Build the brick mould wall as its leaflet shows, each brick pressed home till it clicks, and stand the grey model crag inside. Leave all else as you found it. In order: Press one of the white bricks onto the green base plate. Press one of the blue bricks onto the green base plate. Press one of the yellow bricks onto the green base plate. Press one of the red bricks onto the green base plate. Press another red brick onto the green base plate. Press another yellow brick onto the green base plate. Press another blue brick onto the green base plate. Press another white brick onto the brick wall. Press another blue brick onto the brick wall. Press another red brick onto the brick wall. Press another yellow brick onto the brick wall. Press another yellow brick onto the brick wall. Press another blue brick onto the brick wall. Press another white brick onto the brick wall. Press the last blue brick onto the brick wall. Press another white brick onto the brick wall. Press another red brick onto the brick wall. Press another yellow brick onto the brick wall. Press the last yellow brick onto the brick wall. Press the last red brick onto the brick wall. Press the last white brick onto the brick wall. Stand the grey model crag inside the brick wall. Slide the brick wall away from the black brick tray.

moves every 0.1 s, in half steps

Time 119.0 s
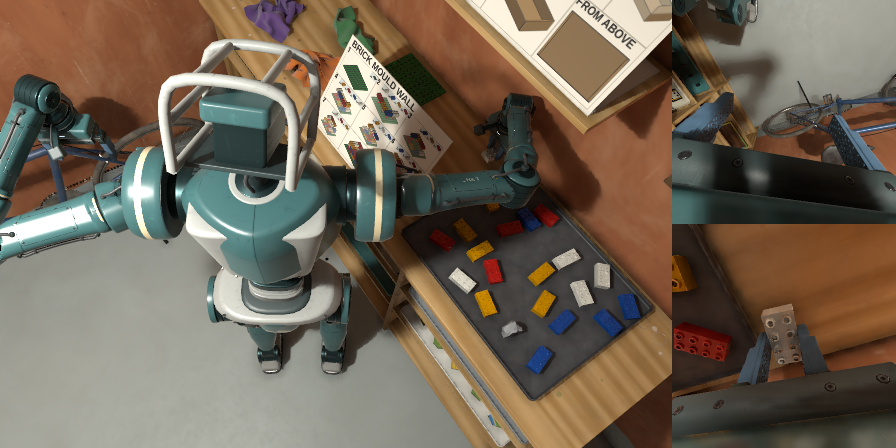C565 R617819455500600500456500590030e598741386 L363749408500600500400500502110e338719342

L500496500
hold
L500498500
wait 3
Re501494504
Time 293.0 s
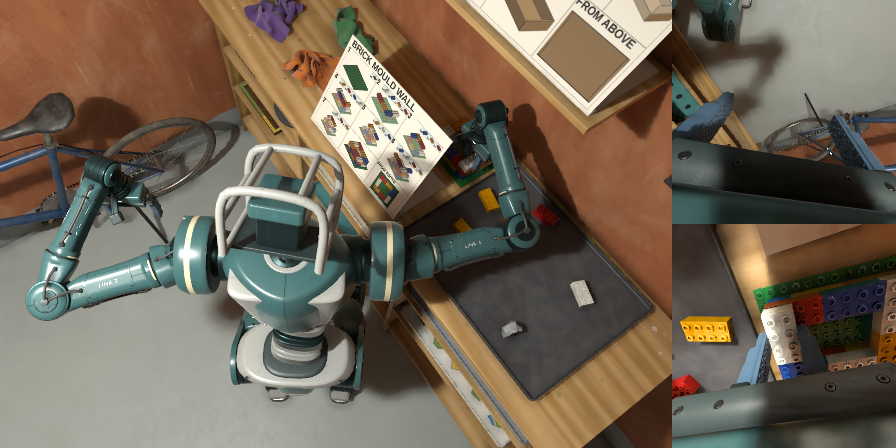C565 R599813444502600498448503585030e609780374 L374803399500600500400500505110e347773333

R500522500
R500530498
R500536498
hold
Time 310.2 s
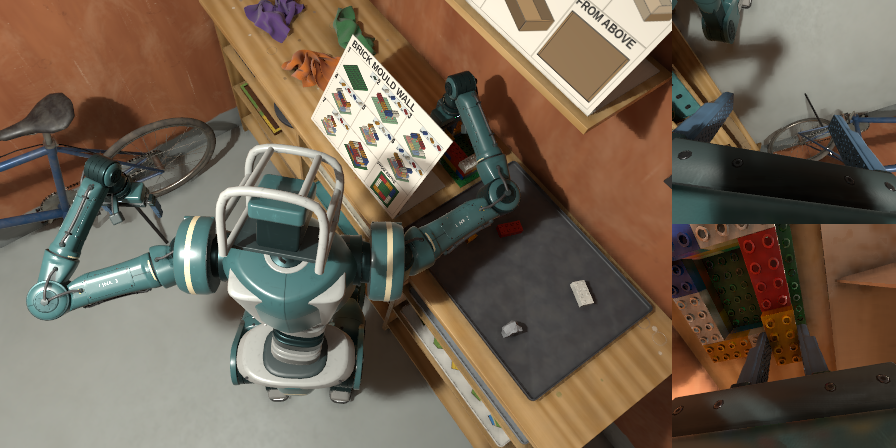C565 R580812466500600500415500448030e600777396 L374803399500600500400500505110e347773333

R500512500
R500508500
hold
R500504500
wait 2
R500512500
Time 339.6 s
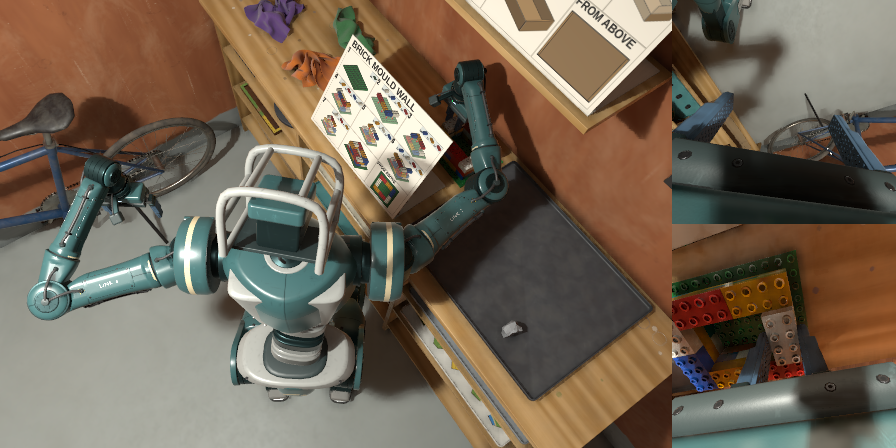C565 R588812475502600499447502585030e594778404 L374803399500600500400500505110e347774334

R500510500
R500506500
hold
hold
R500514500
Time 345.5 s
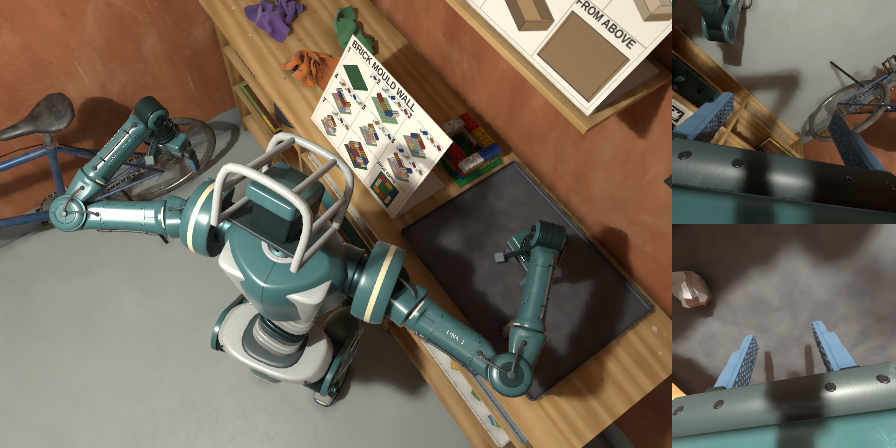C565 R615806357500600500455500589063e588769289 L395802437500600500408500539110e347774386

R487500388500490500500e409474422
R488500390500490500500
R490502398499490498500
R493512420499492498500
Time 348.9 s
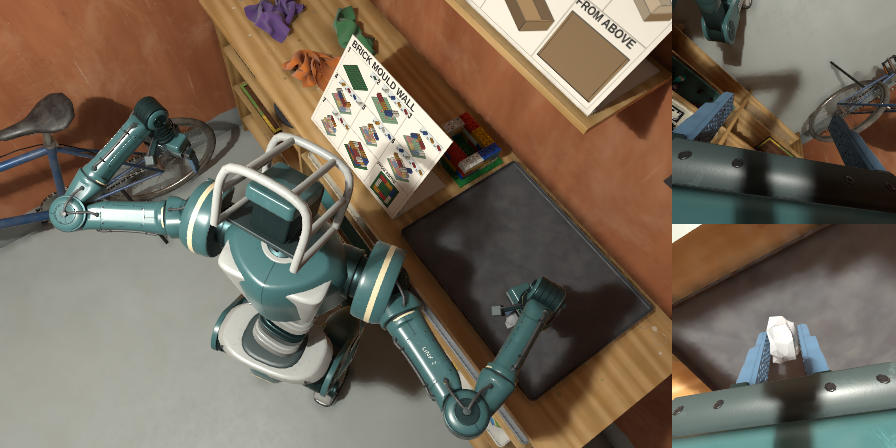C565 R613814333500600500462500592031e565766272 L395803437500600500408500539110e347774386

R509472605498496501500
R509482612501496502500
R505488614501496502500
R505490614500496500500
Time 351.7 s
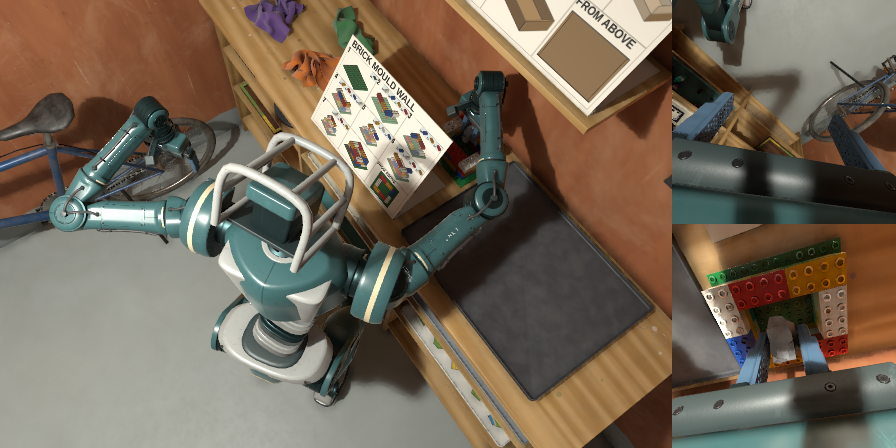C565 R597805462500600500448500586031e590770390 L395803437500600500408500539110e347774386

R498536497
R498550497
R499554498
R499554498
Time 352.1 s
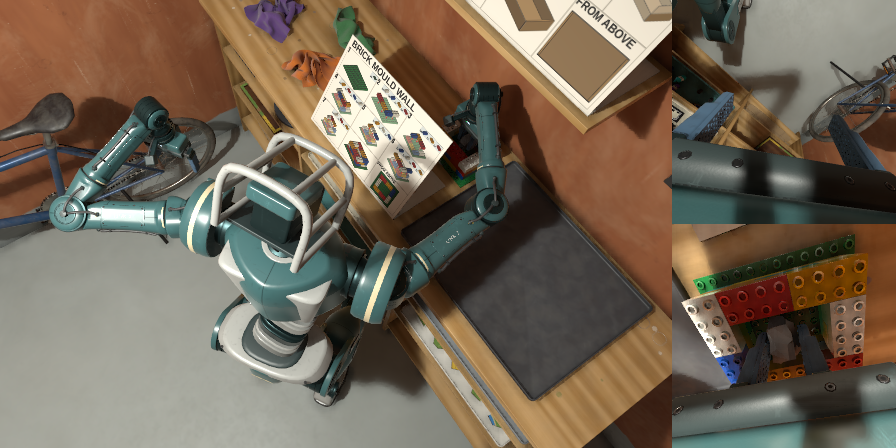C565 R596816462500600500448500586031e592775388 L395803437500600500408500539110e347774386

R499548498
R500532500
R500518500
hold
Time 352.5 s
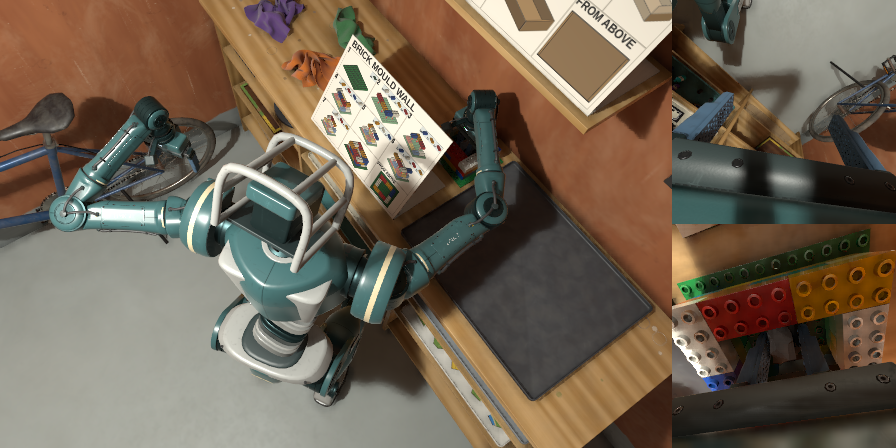C565 R596822462500600500448500586031e592778387 L395803437500600500408500539110e347774386

hold
hold
R500502500500500500515
hold
hold
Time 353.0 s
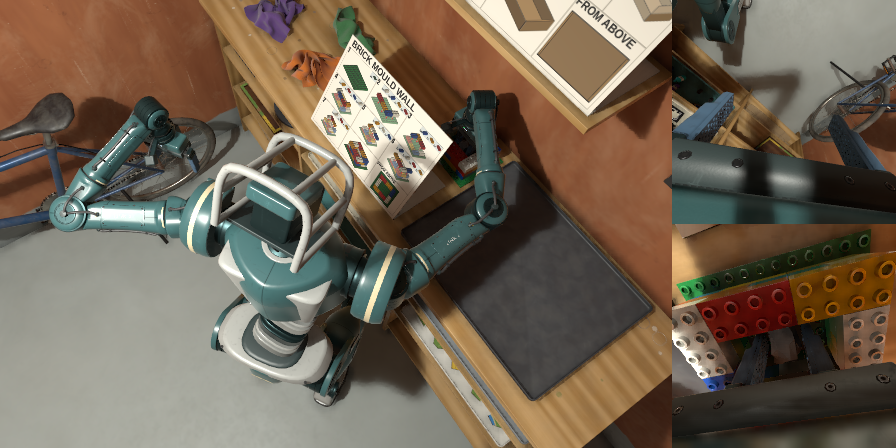C565 R596822461500600500448500586038e592779387 L395803437500600500408500539110e347774386

hold
R500494500
R500472500
R500448500e498470504 Le501500502
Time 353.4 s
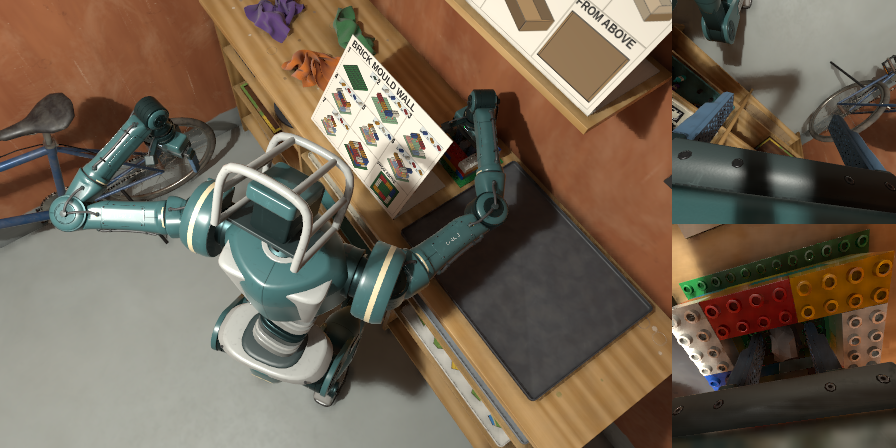C565 R596820461500600500448500586046e592778387 L395803437500600500408500539110e347774386

R502430496e498460501
R509430488
R523454465
R536482445
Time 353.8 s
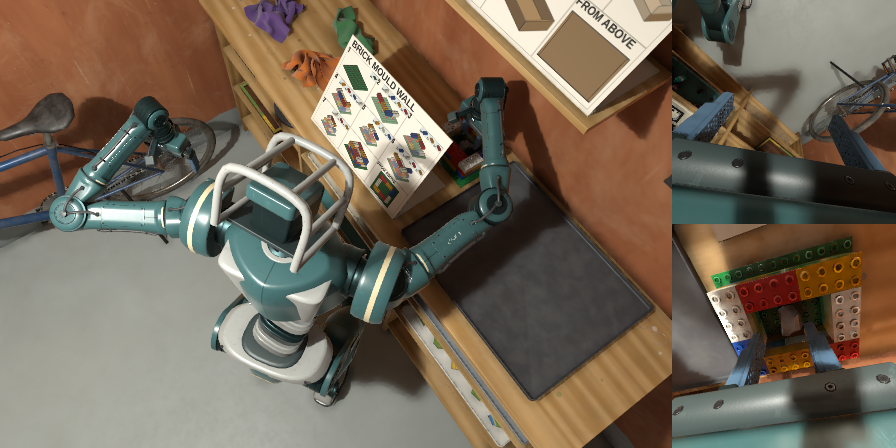C565 R598807458500600500448500586046e594771385 L395803437500600500408500539110e347774386

R539500441
R531504452
R516504473
R504502491
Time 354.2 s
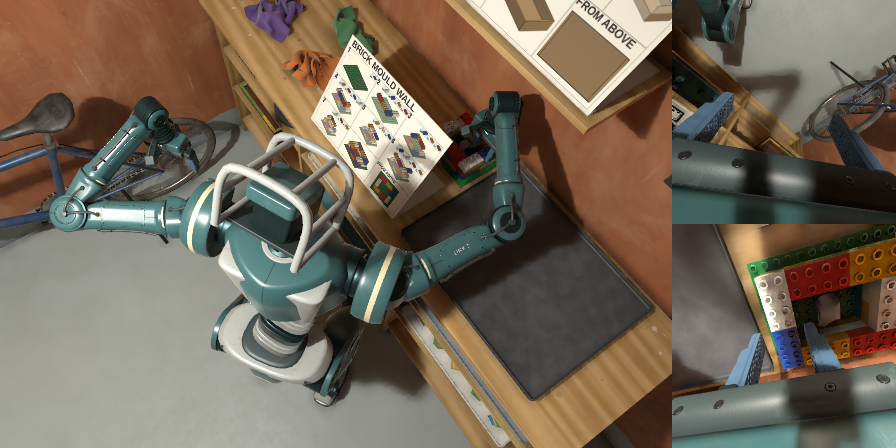C565 R605807448500600500448500586046e599773375 L395802437500600500408500539110e347774386

hold
hold
hold
L500498500
Re502492499 L500492500e501492497
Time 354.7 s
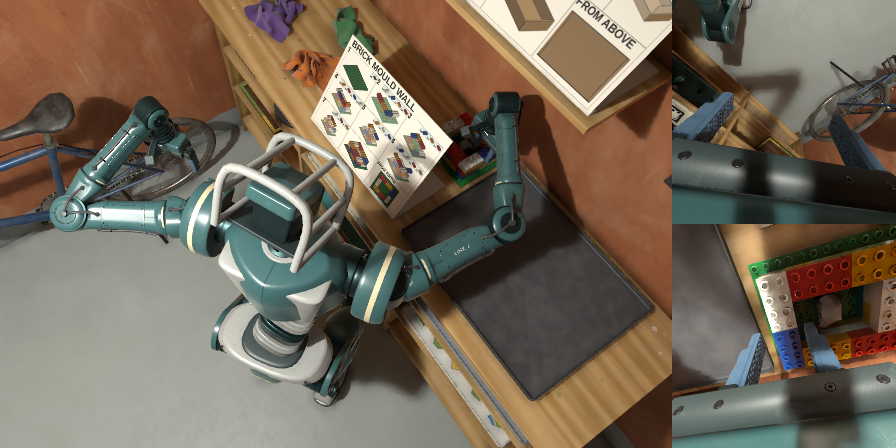C565 R605807448500600500448500586046e599773375 L395802437500600500408500539110e347774386

Re501490497 L500486500e499484498
R502502499e502488496 L500482500e499478498
R502504499e502488496 L500478500e500476500
Re502484496 L500474500e500472500
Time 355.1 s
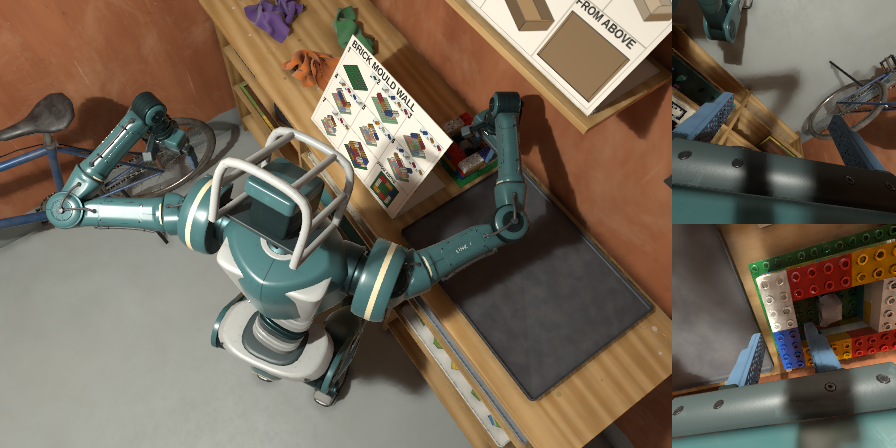C565 R605807448500600500448500586046e600770375 L395798437500600500408500539110e347770386

Re502484496 L500470500e500468500
Re502480496 L500466500e500464500
Re501478494 L500462500e502460499
Re501476494 L500460500e500458500
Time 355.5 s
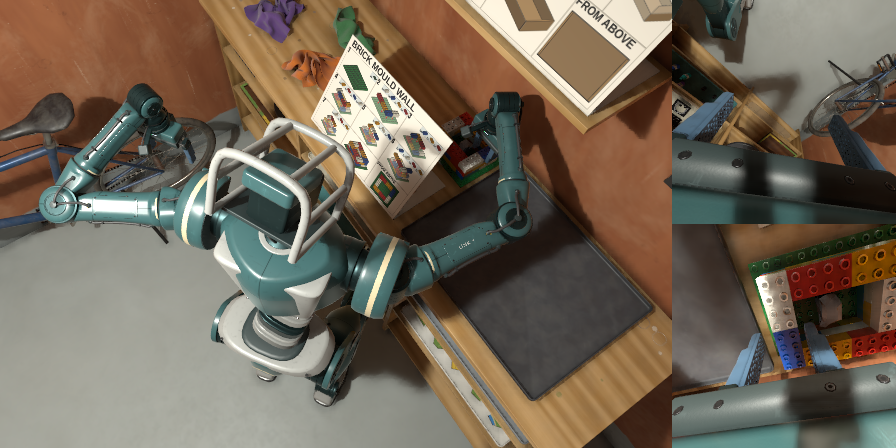C565 R605808448500600500448500586046e600766374 L395790437500600500408500539110e347763386

Re501474494 L500458500e500458500
Re501474494 L500456500e500456500
Re501476494 L500456500e498458501
Re501476497 L500456500e499458503
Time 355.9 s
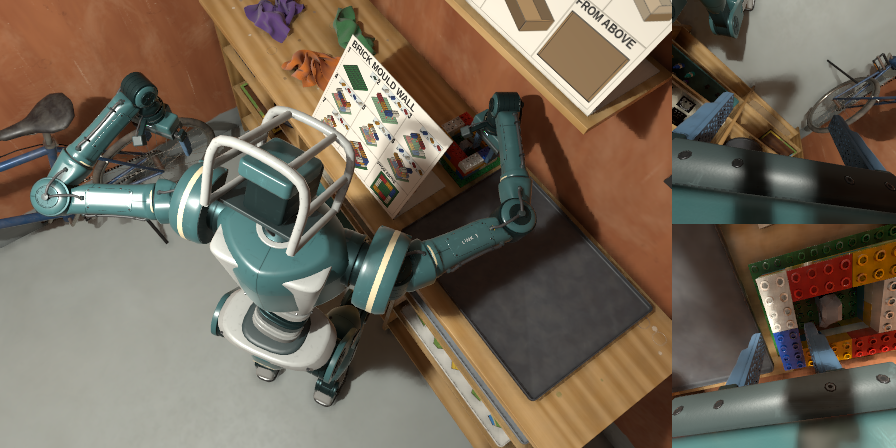C565 R605808448500600500448500586046e600761373 L395781437500600500408500539110e347754386

R500500500e501476497 L500456500e499458503
Re500478496 L500456500e499462503
R499500498e499478498 L500458500e499464503
Re499474498 L500462500e499458498
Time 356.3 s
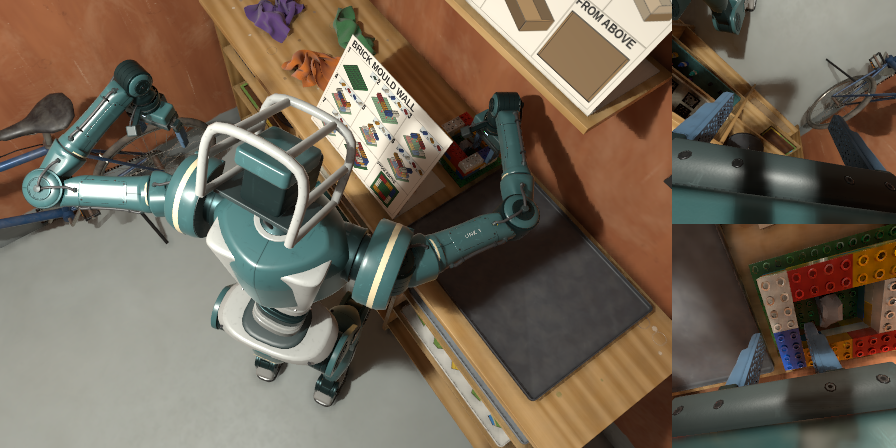C565 R605808448500600500448500586046e600756373 L395771437500600500408500539110e347745386

Re497472499 L500466500e500456496
Re497476499 L500468500e500460496
Re498480501 L500472500e501468497
R500498500e498486501 L500478500e500476500
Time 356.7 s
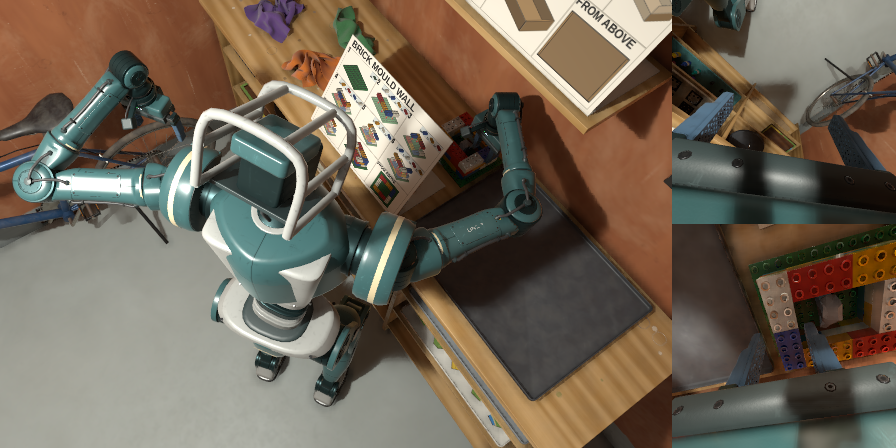C565 R605808448500600500448500586046e600750373 L395765437500600500408500539110e347737386

Re500486500 L500482500e498482501
L500486500e500486500
L500492500e500492500
L500494500e499500503
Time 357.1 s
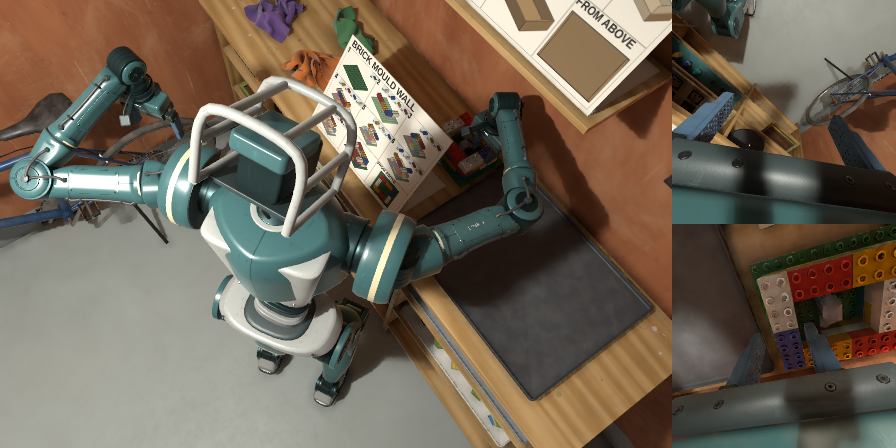C565 R605807448500600500448500586046e600748373 L395763437500600500408500539110e347734386

L500498500e502498503
hold
hold
hold
hold
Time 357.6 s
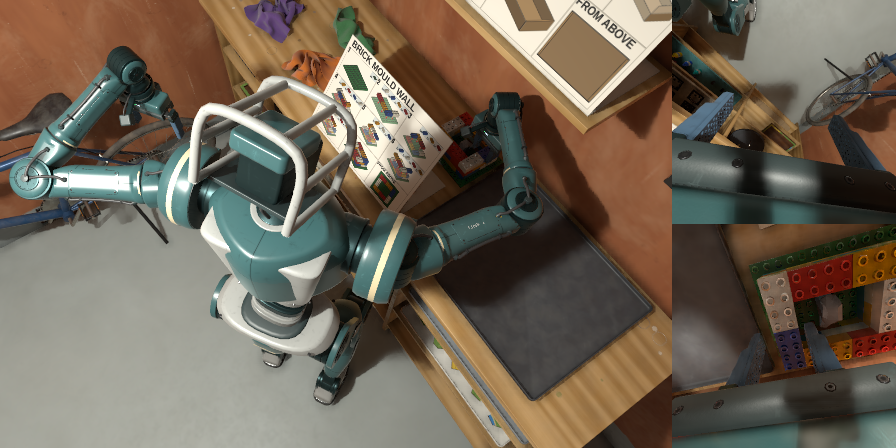C565 R605807448500600500448500586046e600748373 L395763437500600499408500539110e347734386

Re502484503
Re504468502
Re503462505
Re501462506
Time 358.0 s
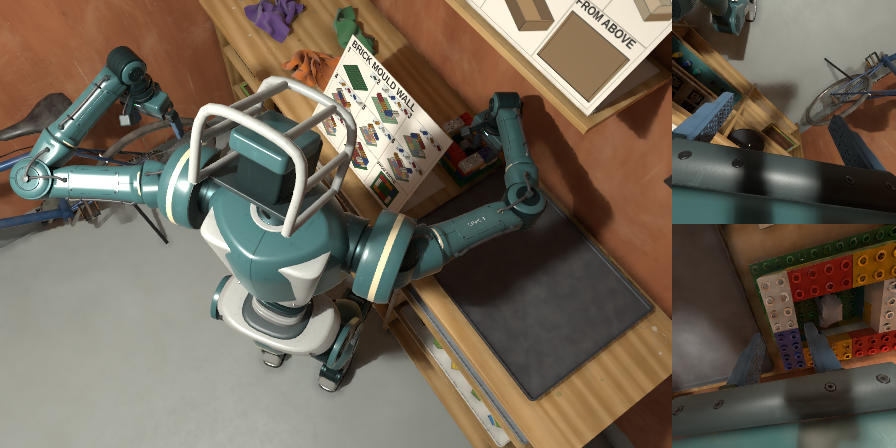C565 R605807448500600500448500586046e600743373 L395763437500600500408500539110e347734386

Re500462507
Re500460507
Re496462509 Le500502500
Re494464513
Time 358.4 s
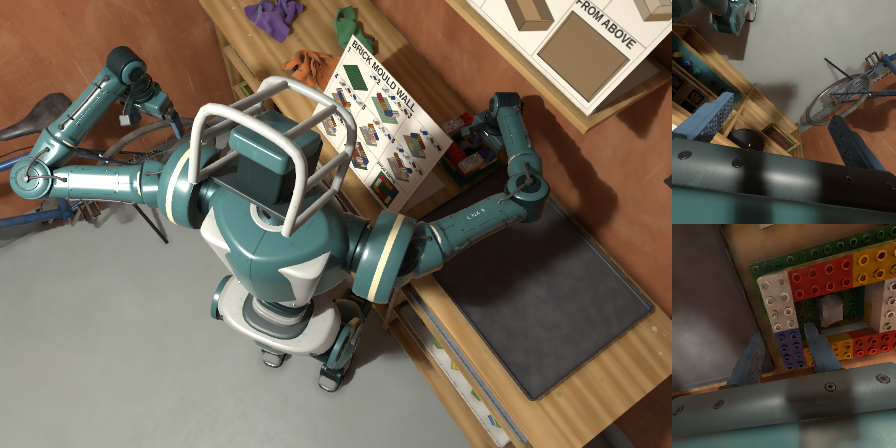C565 R605807448500600500448500586046e600735375 L395763437500600500408500539110e347734386

R500500500e492464514
Re490460511
Re490466514
Re488466515
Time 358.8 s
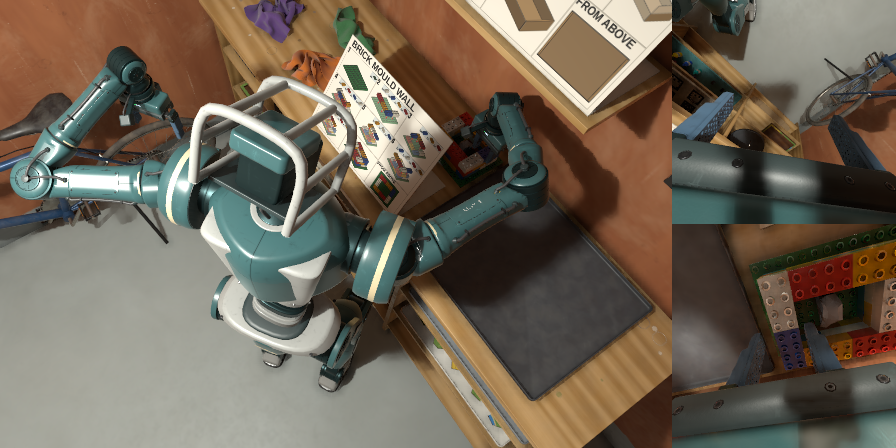C565 R605807448500600500448500585046e598727377 L395763437500600500408500539110e347734386

Re489472509
hold
hold
hold
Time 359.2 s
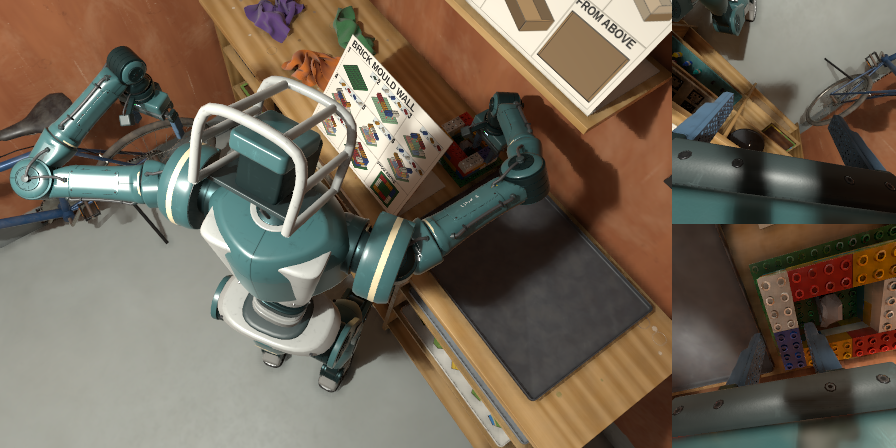C565 R605807448500600500448500585046e596724379 L395763437500600500408500539110e347734386

R501514502498500501500
R502528503e502532503
R502538503e504540502
R503542501e504542500
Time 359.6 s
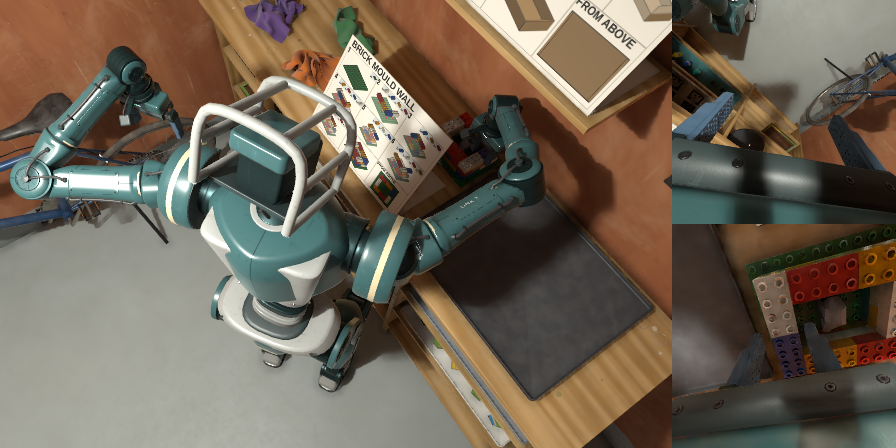C565 R605812449500600499448501585046e597729380 L395763437500600500408500539110e347734386

R500534500e501528502
R499522498
R498508501
hold
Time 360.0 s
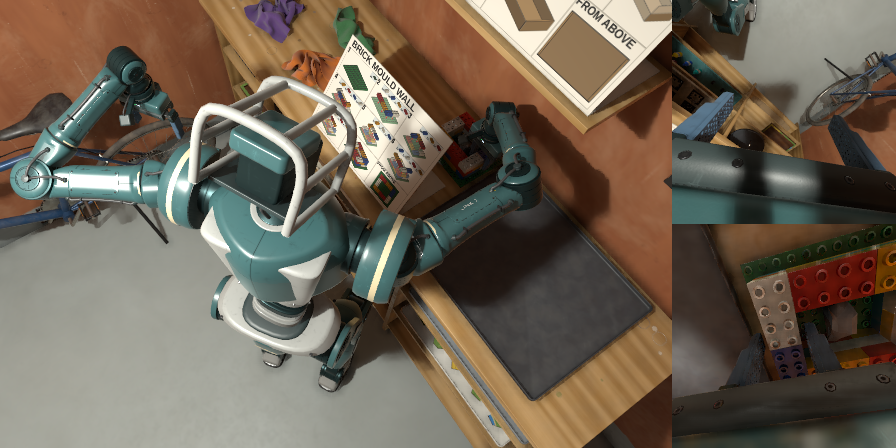C565 R605817449500600499448500585046e597733380 L395763437500600500408500539110e347734386

hold
R500500500500500500476
hold
hold
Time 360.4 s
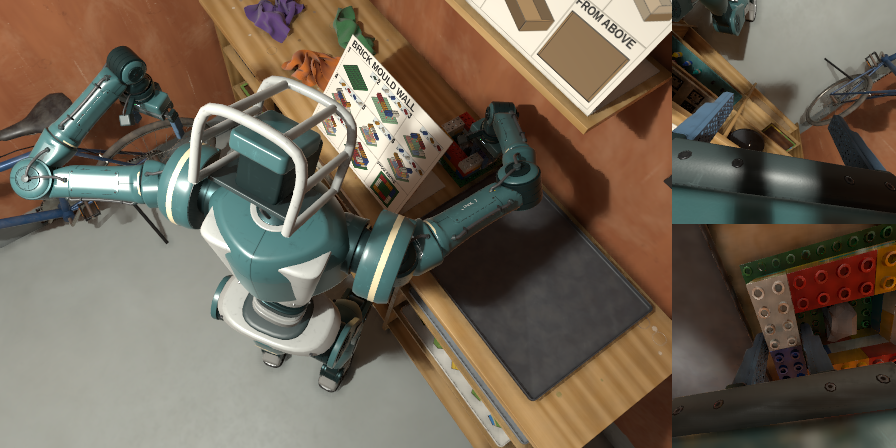C565 R605817449500600500448500585033e597733380 L395763437500600500408500539110e347734386

hold
hold
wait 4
B501501500
hold
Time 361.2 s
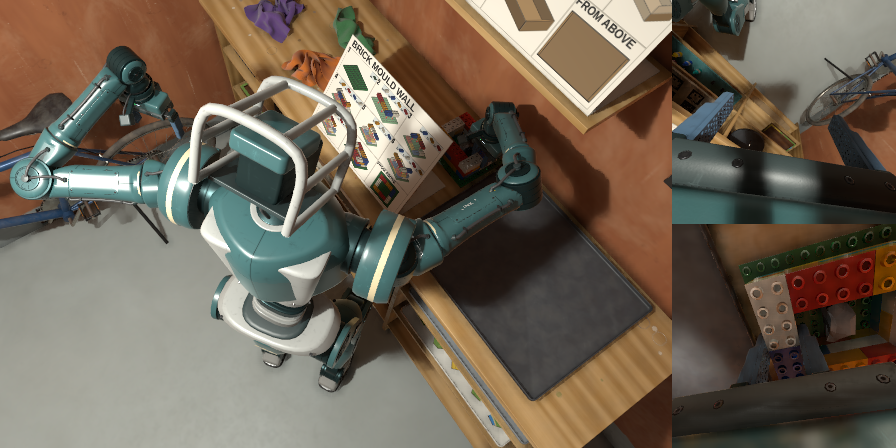C565 R605817449500600500448500585031e597733380 L395763437500600500408500539110e347734386

hold
B500501500
hold
B501501500
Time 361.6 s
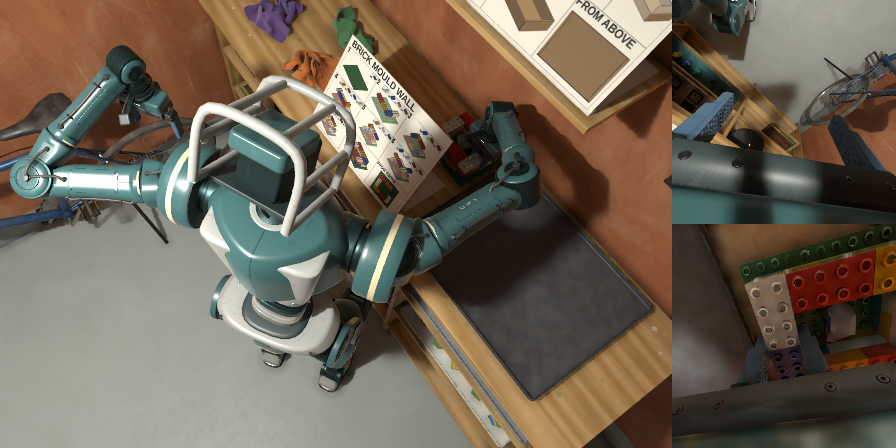C565 R605817449500600500448500585031e596733381 L394763438500600500408500539110e346734386

B501502500
hold
B501502500
R500500500 B502502500
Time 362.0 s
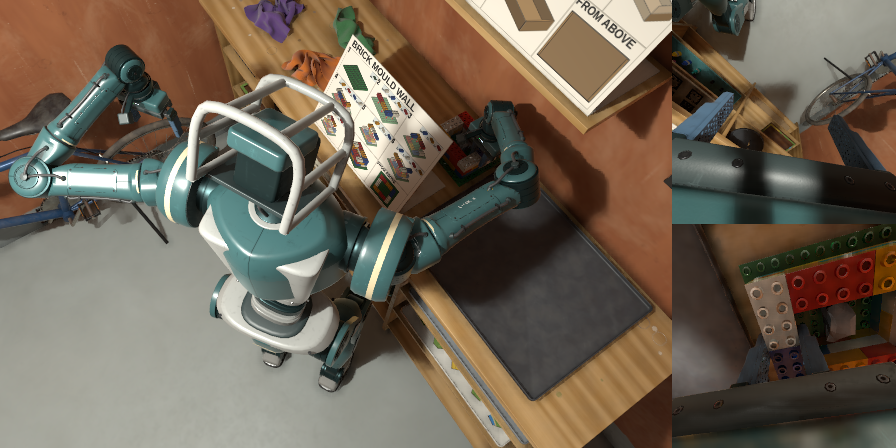C565 R604817450500600500448500585031e596733381 L394763438500600500408500539110e346734387

B502503500
B502503500
B502503500
B502503500
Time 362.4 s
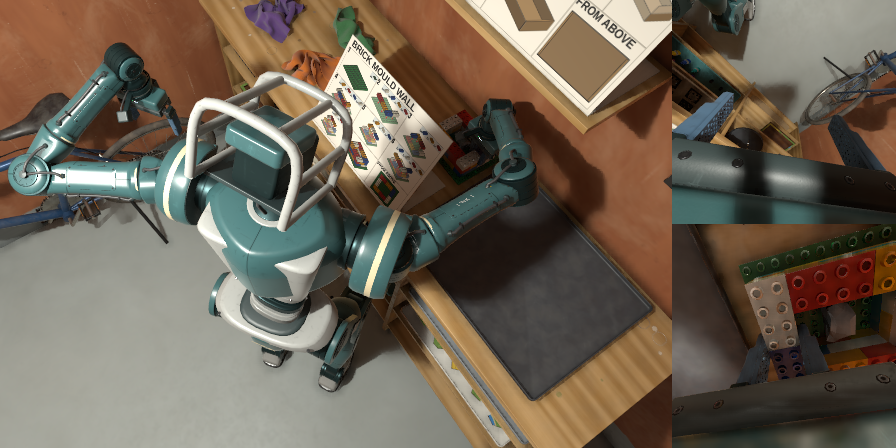C565 R604817451500600499448500585031e595733382 L393763440500600500408500539110e345734388

B502503500
B502504500
B503504500
B503504500
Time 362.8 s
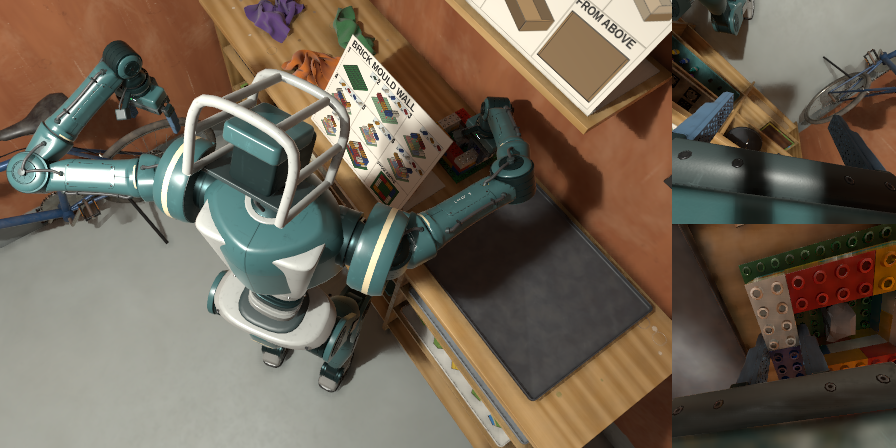C565 R602817453500600499448500585031e594733384 L392763441500600500408500539110e344734390

B503504500
B502504500
B503505500
B503505500
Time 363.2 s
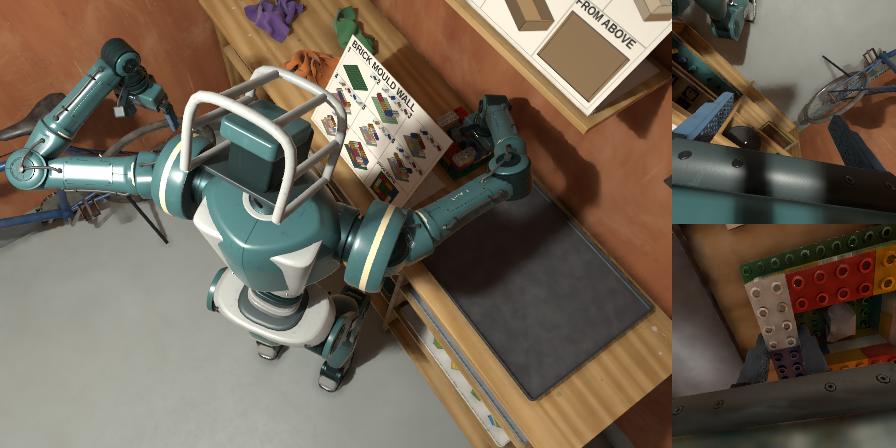C565 R601817454500600499448500585031e593733386 L391763443500600500408500539110e343734392

B503505500
B503504500
B503505500
B503505500
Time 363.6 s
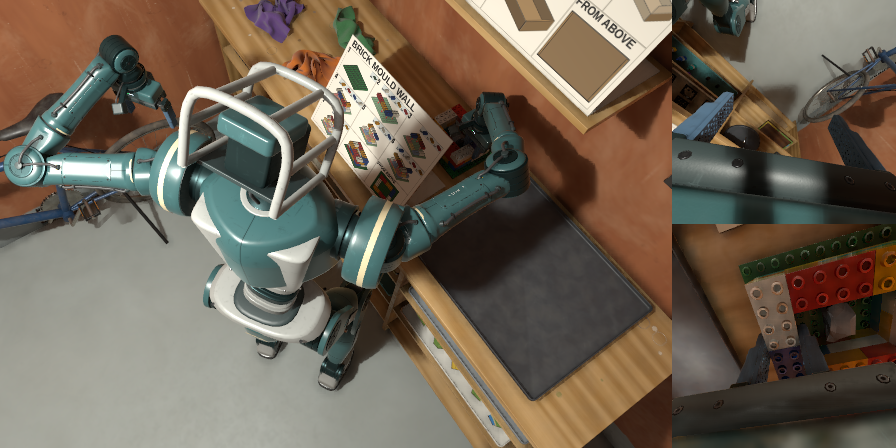C565 R600817456500600499448500585031e592733388 L389762445500600500408500539110e341734394

B503505500
B503504500
B503504500
B503504500
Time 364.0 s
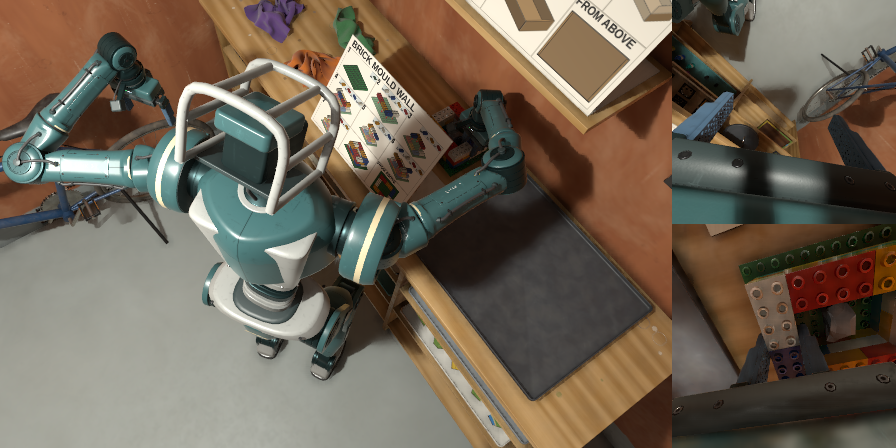C565 R599817458500600499448500585031e590733390 L388763447500600500408500539110e340734395

B503505500
B503505500
B502504500
B502504499
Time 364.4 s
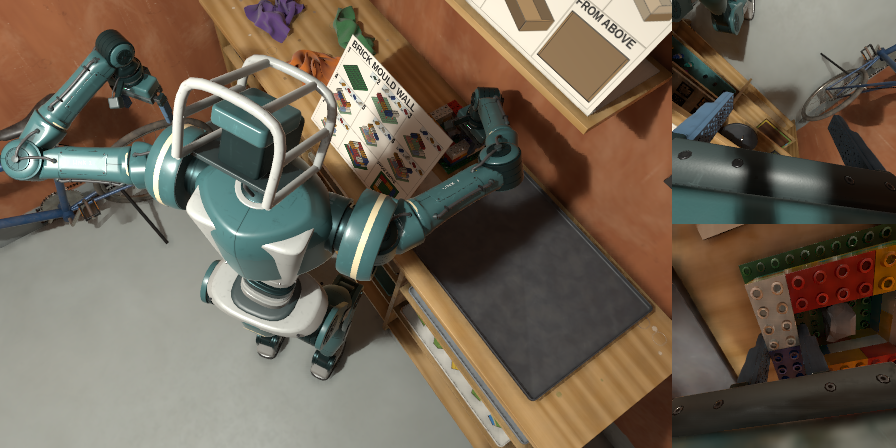C565 R597817460500600499448500585031e589733391 L387763449500600500408500539110e339734397

B502504499
B503504500
B502503501
B502503500
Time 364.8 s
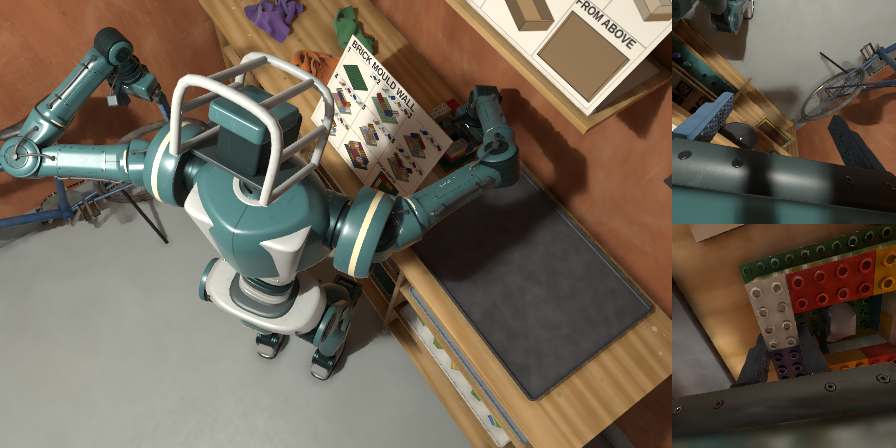C565 R596817462500600499448500585031e588733393 L386763450500600500408500539110e338734399

B502503500
B502503500
hold
B501502500
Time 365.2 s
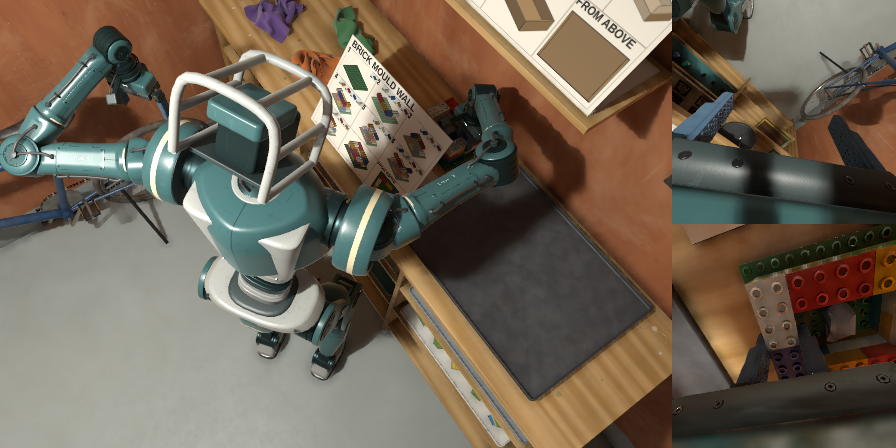C565 R595817463500600499448500585031e587733394 L385763451500600500408500539110e337734400

hold
B501502500
hold
B501501500
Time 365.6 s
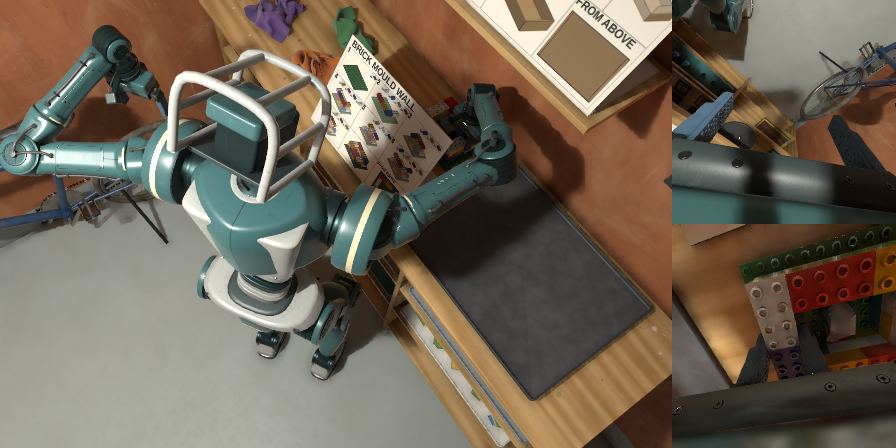C565 R595817463500600499448500585031e587733395 L384763452500600500408500539110e337734401

hold
hold
B501501500
hold
B501501500
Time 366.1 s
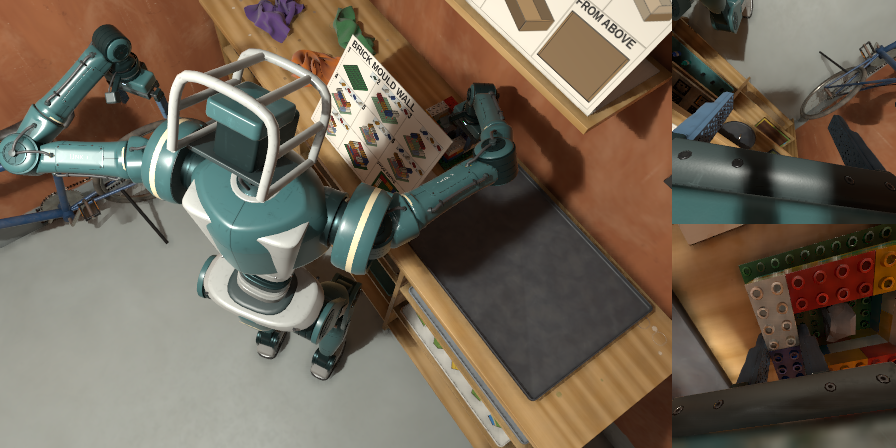C565 R595817463500600499448500585031e586733395 L384763452500600500408500539110e336734401

hold
B500501500
hold
B501501500
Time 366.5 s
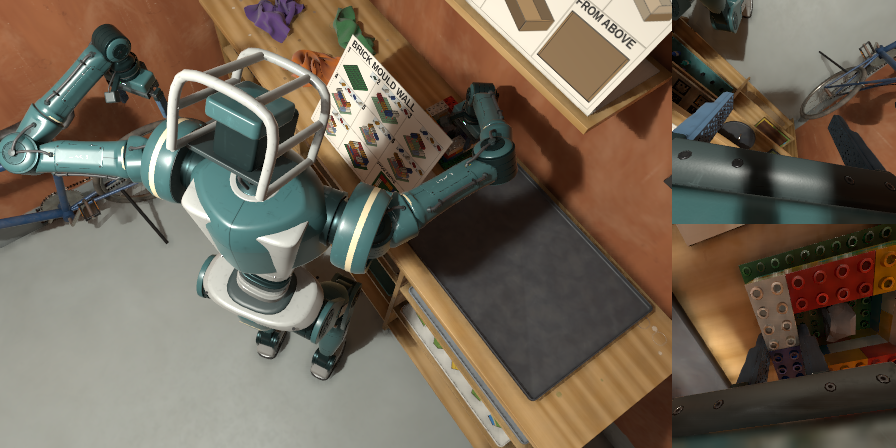C565 R595817464500600499448500585031e586733395 L384763453500600500408500539110e336734401

B501502500
B501502499
B501502499
B502502500
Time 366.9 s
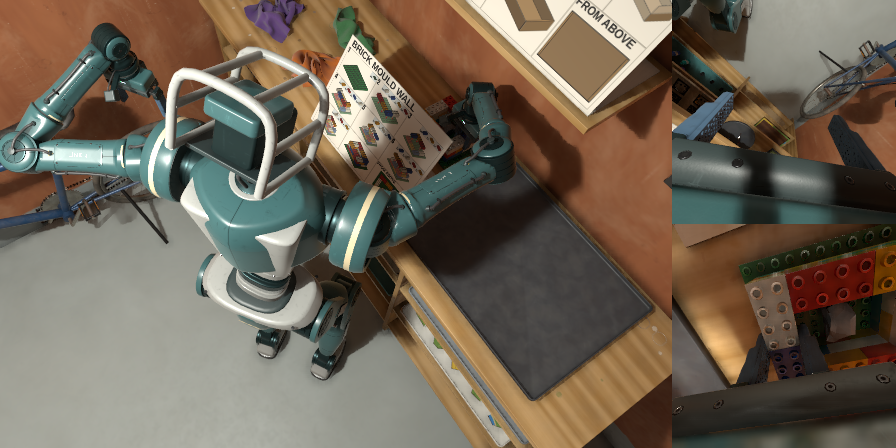C565 R594817464500600499448500586031e586733396 L384763454500600500408500539110e336734402

B502503501
B502503500
B502503500
B502503500
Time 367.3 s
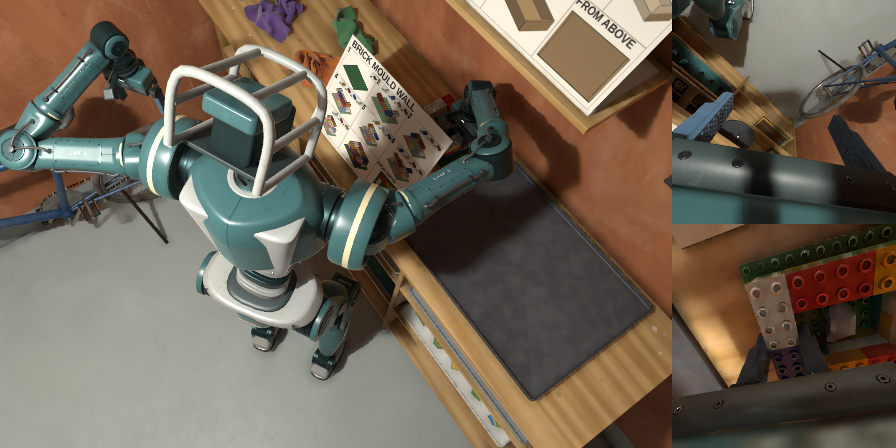C565 R593817466500600499448500585031e585733397 L383763455500600500408500539110e335734403

B502504500
B502504500
B503504500
B503504500
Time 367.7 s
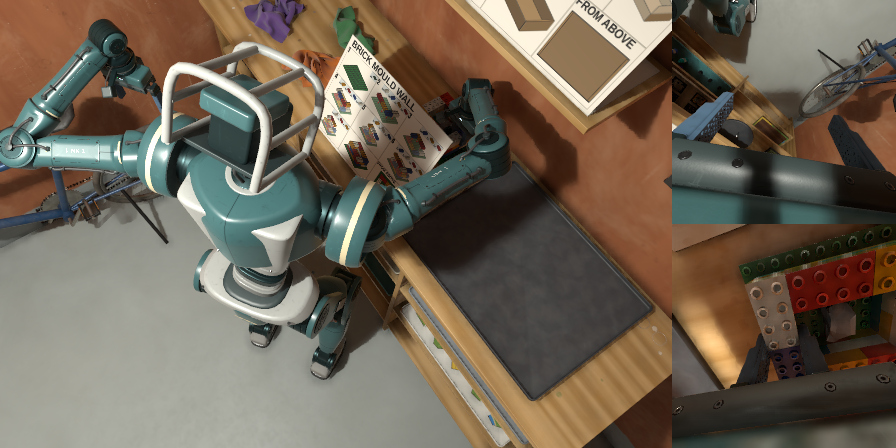C565 R592817467500600499448500585031e584733399 L382763456500600500408500539110e334734405

B503504500
B503504500
B503505500
B503505499
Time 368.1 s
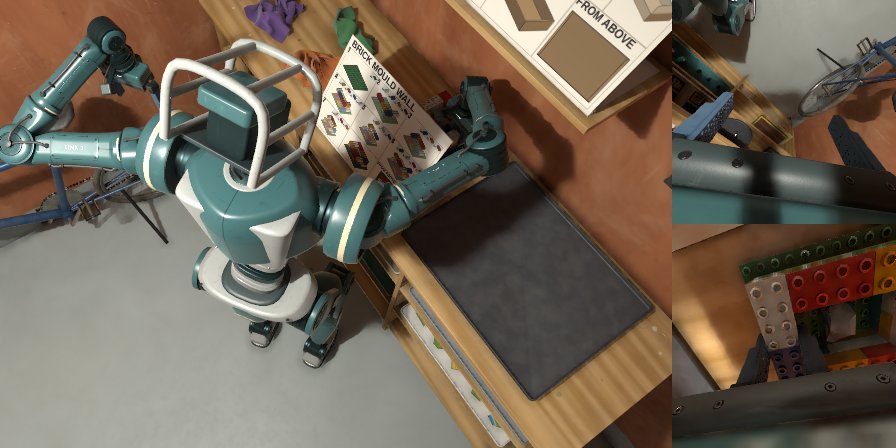C565 R591817469500600499448500586031e583733401 L380763458500600500408500539110e333734407

B503505500
B503505500
B503505500
B503504500
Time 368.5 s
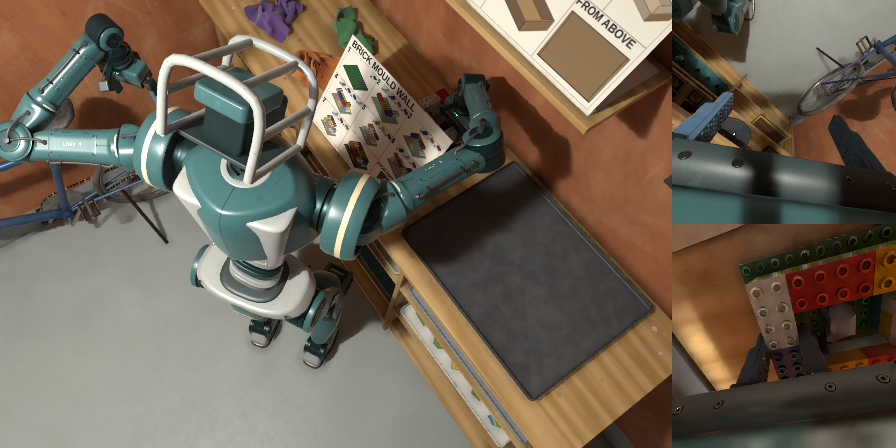C565 R589817471500600499448500586031e581733402 L379763460500600500408500539110e331734409

B503504500
B503505500
B503505500
B503504500
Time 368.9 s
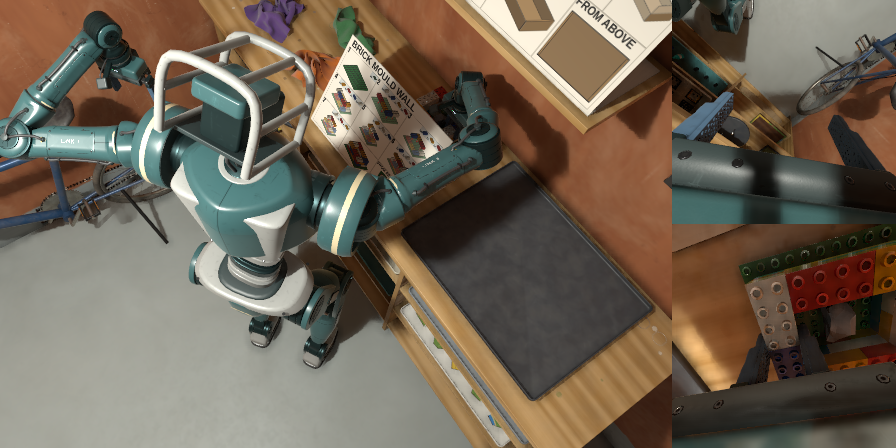C565 R588817473500600499448500586031e580733404 L378763462500600500408500539110e330734411

B502504500
B502504500
B503504500
B503504500
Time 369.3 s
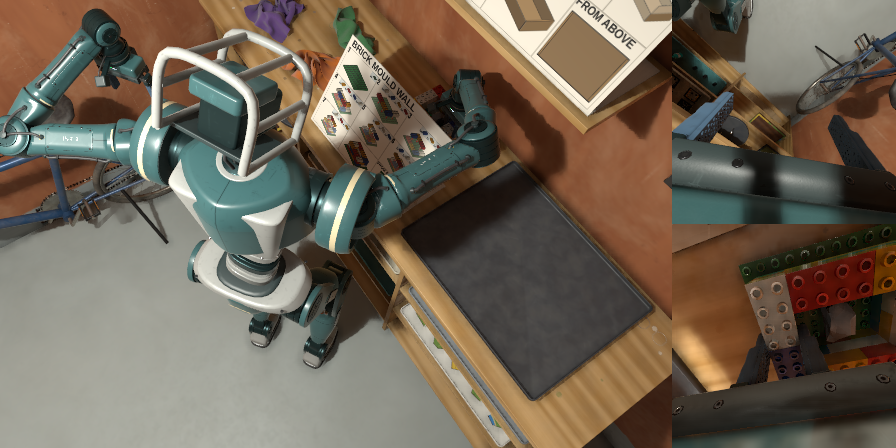C565 R587817475500600499448500586031e579733406 L377763464500600500408500539110e329734412

B502504500
B502504500
B502503499
B502503499
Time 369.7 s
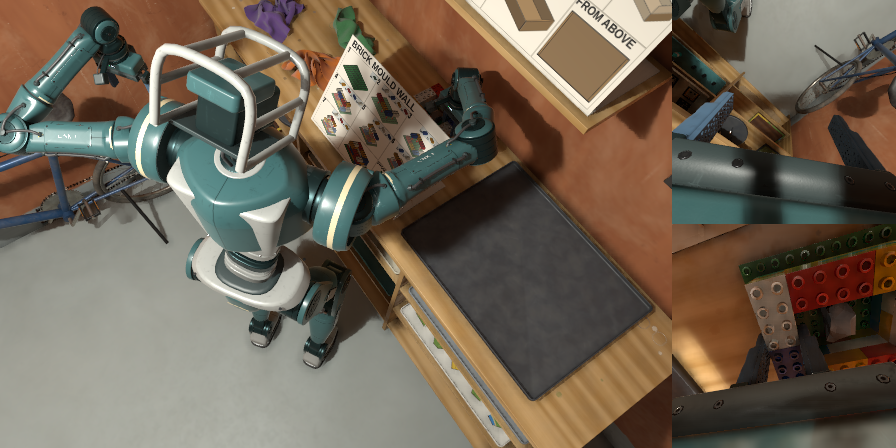C565 R586817476500600499448500586031e578733407 L376763466500600500408500540110e328734414

B502503500
B502503501
B501502500
B501502500
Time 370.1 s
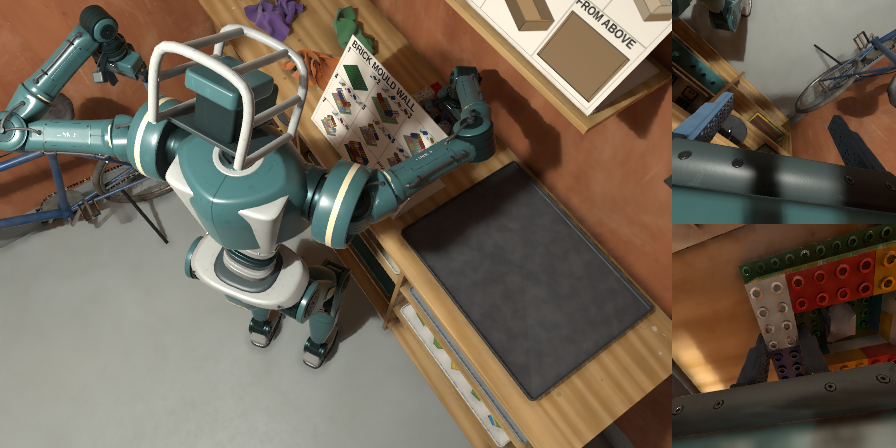C565 R585817477500600499448500586031e577733409 L375763467500600500408500540110e327734415

hold
B501501500
B501501500
hold
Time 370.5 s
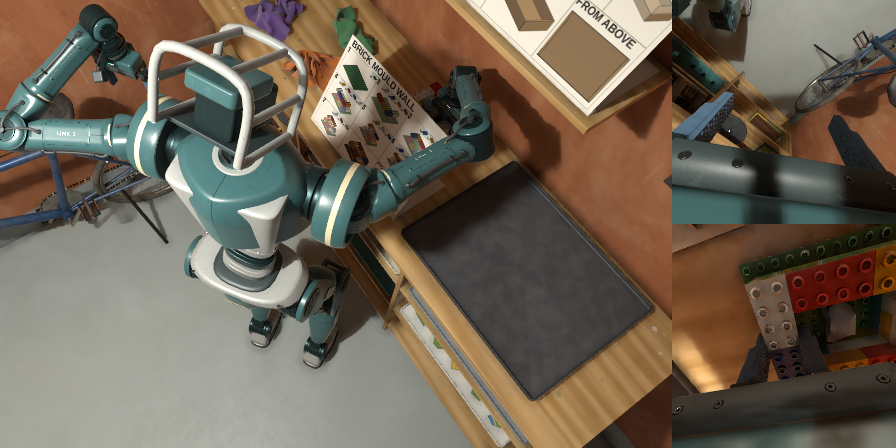C565 R585817478500600499448500586031e577733409 L375763467500600500408500539110e326734416

hold
B500501500
B501502500
hold
